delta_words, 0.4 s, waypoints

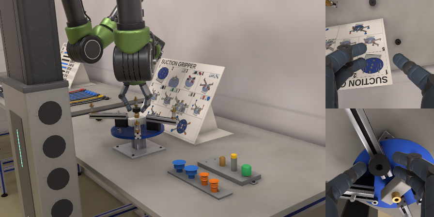R -114 354 1421, 0 100 0, 97 0 -25, 36, tips 0 -27 145, 12 25 146, -12 26 147. L -121 142 1705, 0 100 0, -33 0 94, 36, tips 0 27 145, 12 -26 147, -12 -26 147. Base. Camera 490, -1 25 97, 100 5 0

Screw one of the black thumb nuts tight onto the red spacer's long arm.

R left 1 up 1 away 1 ccw 34 close 14t500507501i500492501m500490500 L right 0 open 1t500500500i500500500m500500500 B500500500
